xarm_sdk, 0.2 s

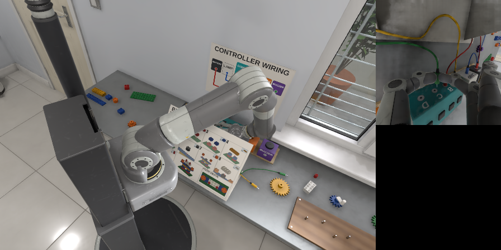R 519 84 55, -27 55 -79, -35 71 62, 3, tips 0 -16 158, 30 108 170, 0 10 161, -30 97 176. Base. Camera -70 -451 992, 39 56 -73, 85 -52 5
arm.set_servo_cartesian([519.4, 84.3, 54.6, 142.0, 0.1, -153.7])
arm.set_gripper_position(16)
arm.move_thumb(0.0, -16.0, 157.7)
arm.move_index(30.3, 108.1, 170.2)
arm.move_middle(0.0, 10.1, 160.6)
arm.move_ring(-30.3, 96.7, 175.8)
base.move(0.0, 0.0, 0.0)

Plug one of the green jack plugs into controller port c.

arm.set_servo_cartesian([522.8, 88.7, 44.0, 142.2, 0.3, -153.8])
arm.set_gripper_position(0)
arm.move_thumb(0.0, 0.1, 147.6)
arm.move_index(30.3, 108.3, 170.2)
arm.move_middle(0.0, -16.1, 141.7)
arm.move_ring(-30.3, 96.4, 176.0)
base.move(0.1, 0.0, 0.0)
